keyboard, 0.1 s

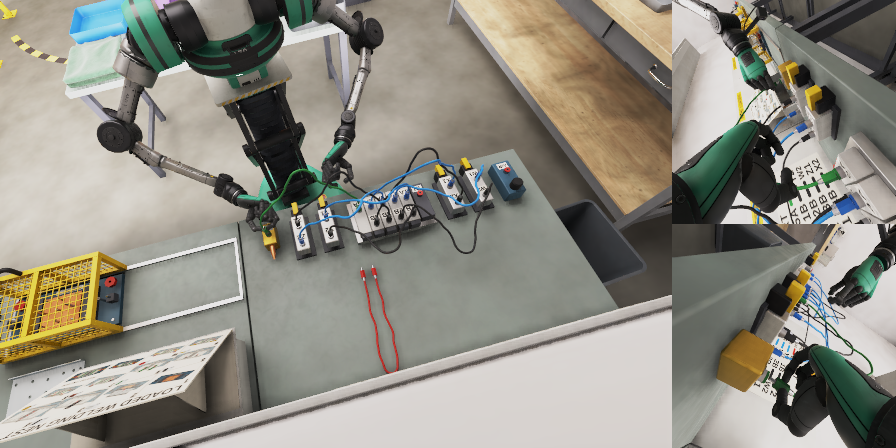R -309 897 444, 25 12 -96, 97 -3 25, 3, tips 18 34 106, 19 57 108, 6 46 63, -10 43 56, -22 42 51. L -61 862 577, 37 24 -90, 93 0 38, 10, tips 18 -29 107, 17 -65 108, 6 -44 74, -10 -40 66, -21 -39 59. Base. Camera 992, -8 89 45, 100 9 0

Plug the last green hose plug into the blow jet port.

R> x3 L> x1
